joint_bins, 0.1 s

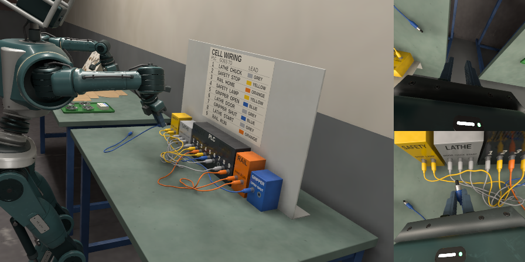R joints 99 28 -105 107 -116 67 75, 516 -52 131, 50 11 -86, 22 -98 0, 13. L joints 132 80 -125 116 88 -77 -145, 434 379 195, 32 -1 -95, 1 100 -1, 28. Torso joints 411. Base. Camera -95 -1411 572, 48 83 -29, 88 -47 11

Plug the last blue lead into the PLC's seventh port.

129 142 126 133 127 125 123 0 128 128 128 128 128 128 128 64 128 128 128 128
